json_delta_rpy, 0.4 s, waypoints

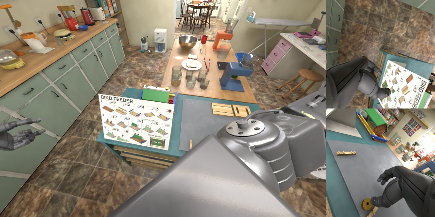R 101 -436 64, 0 0 -100, 93 -36 0, 40, tips 13 13 105, 20 65 105, 5 66 105, -8 34 55, -18 33 50. L 505 201 355, 22 -89 -40, 2 -41 91, 25, tips 13 -13 105, 13 -66 106, 6 -37 62, -8 -34 56, -18 -33 50. Base. Head -35 52. Camera 113 -44 686, 50 -35 -79, -57 -82 0

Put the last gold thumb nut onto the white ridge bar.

{"right": {"position": {"x": -21.0, "y": 3.8, "z": -8.2}, "rotation": {"roll": 0.1, "pitch": 0.2, "yaw": 0.4}, "thumb": {"thumb_x": 0.1, "thumb_y": -0.1, "thumb_z": 0.1}, "index": {"index_x": 0.1, "index_y": -0.5, "index_z": 0.3}, "middle": {"middle_x": -0.2, "middle_y": 0.0, "middle_z": 0.0}, "ring": {"ring_x": 0.0, "ring_y": -0.1, "ring_z": -0.6}, "little": {"little_x": 0.1, "little_y": 0.0, "little_z": 0.1}}, "left": {"position": {"x": 0.2, "y": 0.4, "z": 0.1}, "grip": 0.30, "thumb": {"thumb_x": 0.1, "thumb_y": 0.1, "thumb_z": 0.0}, "index": {"index_x": 0.0, "index_y": -0.1, "index_z": 0.0}, "middle": {"middle_x": 0.0, "middle_y": 0.0, "middle_z": 0.1}, "ring": {"ring_x": 0.0, "ring_y": 0.0, "ring_z": -0.6}, "little": {"little_x": 0.1, "little_y": 0.0, "little_z": 0.0}}, "head": {"pan": 0.2, "tilt": 0.0}}
